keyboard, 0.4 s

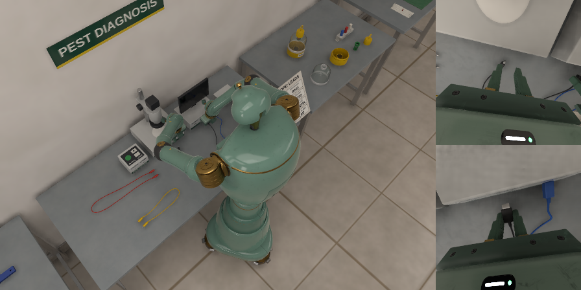R -61 1808 1269, -17 97 19, 73 0 68, 20. L -236 1755 1117, -5 99 10, 73 -3 68, 26. Base. Camera 1854, 0 85 52, 100 0 0

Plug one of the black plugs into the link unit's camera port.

R> a1 f4 x20 L> a4 f1 s2 k1 j1
